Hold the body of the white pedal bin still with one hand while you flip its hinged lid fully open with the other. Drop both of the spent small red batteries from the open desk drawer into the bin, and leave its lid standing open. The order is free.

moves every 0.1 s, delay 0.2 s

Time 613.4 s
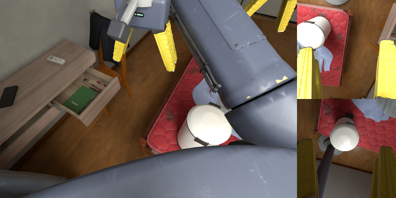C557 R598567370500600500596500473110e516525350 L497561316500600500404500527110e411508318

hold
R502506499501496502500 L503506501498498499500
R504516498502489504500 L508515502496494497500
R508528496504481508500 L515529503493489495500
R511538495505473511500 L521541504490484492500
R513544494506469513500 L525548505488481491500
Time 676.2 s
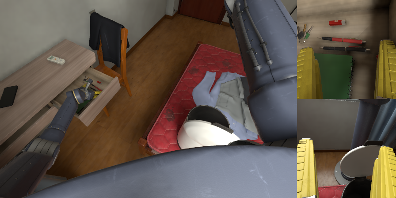C557 R608602301442523422420500560110e571542360 L399702398510568573593520468110e397637273

L498502498
L499502499
hold
hold
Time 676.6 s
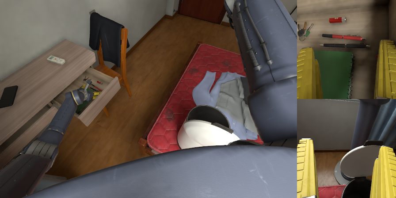C557 R608602301442523422420500560110e571542360 L399702397510568573593520468110e397637272

L498502497
L496502493
L494502490
L494502489
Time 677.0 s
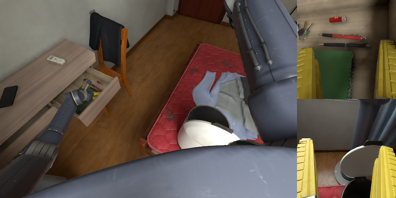C557 R608602301442523422420500560110e571542360 L398702396510568573593520468110e396638270

L493502488
L492502488
L492502489
L492502490
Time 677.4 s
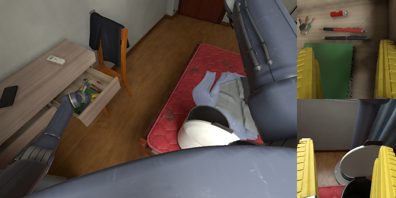C557 R608602301442523422420500560110e571542360 L396702392510568573593520468110e394639267

L490502490
L490502491
L490502492
L490502493
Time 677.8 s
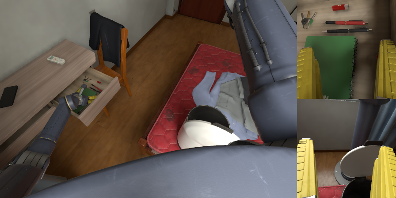C557 R608602301442523422420500560110e571542360 L393702388510568573593520468110e391639263

L490502494
L492502496
L495502498
hold
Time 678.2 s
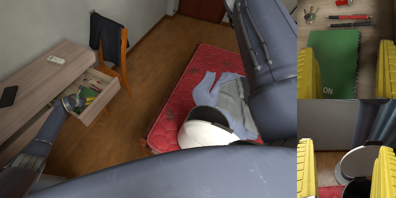C557 R608602301442523422420500560110e571542360 L389702386510568573593520468110e387638260

L499502499
hold
hold
hold
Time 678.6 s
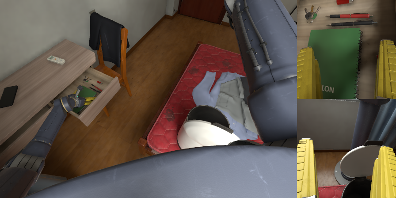C557 R608602301442523422420500560110e571542360 L388702386510568573593520468110e387638260

L500502500500503501500
L500502502500506501500
L499502504500509501500
L500502504500512501500
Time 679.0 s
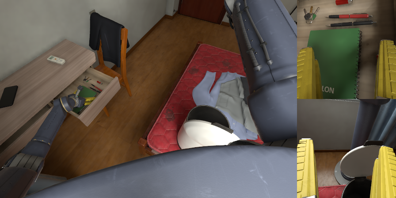C557 R608602301442523422420500560110e571542360 L388702386513568572591520465110e386637261

L500502504500513501500
L501502504500513501500
L501502505500512501500
L501500504500511500500
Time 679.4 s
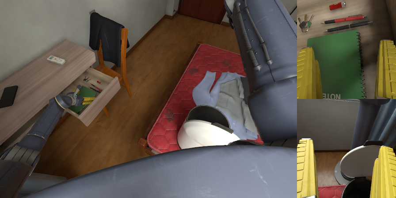C557 R608602301442523422420500560110e571542360 L389702388525568569584520450110e383632267

L501493502499507501500
L501483501496503501460
L501476500489499502460
L501477498483497503460e484477513
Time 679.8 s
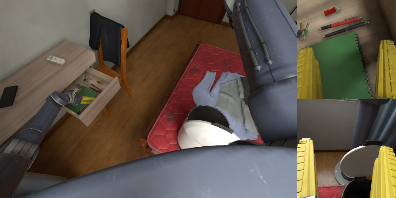C557 R608602301442523422420500560110e571542360 L389701389531569565579520441110e383629271

L503482495480497504500e488476518
L503487491479497505460e492476521
L504492487479496505460
L505496485479496504460
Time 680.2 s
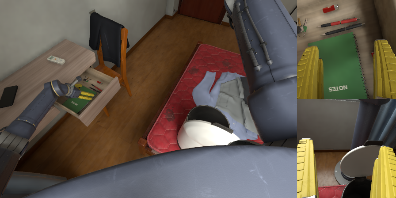C557 R608602301442523422420500560110e571542360 L390692387524586546580508441085e375619277

L506498483479496504460
L507499483480497504460
L507500483480497504460
L507500483480497503471
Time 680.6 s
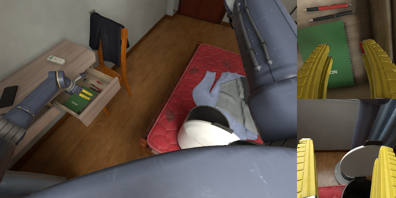C557 R608602301442523422420500560110e571542360 L392690381518595524583499445056e375613283

L506499484481497503500
L505499487484497503500
L503499493490498502500
hold
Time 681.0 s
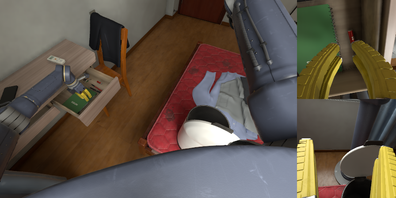C557 R608602301442524422420500560110e571542360 L395690374512599497586488451021e380606294

L500500499
hold
L501502500500500500503
L501509499500497497500
L502517499499495494500
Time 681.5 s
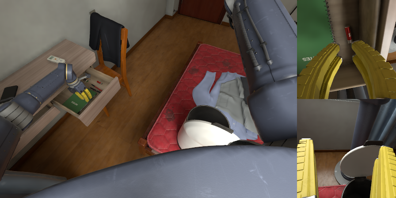C557 R608602301442523422420500560110e571542360 L395690373512599493587487452021e382606295

L504525498499494493500
L506528499499495494496
L506529498
L505526498500499499500
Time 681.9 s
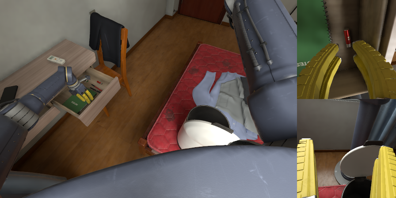C557 R608602301442523422420500560110e571542360 L396698373520598493588479458025e388610297

L504520499501500500506
L503514500501500501500
L501511501501502505500
L499509501501503508505
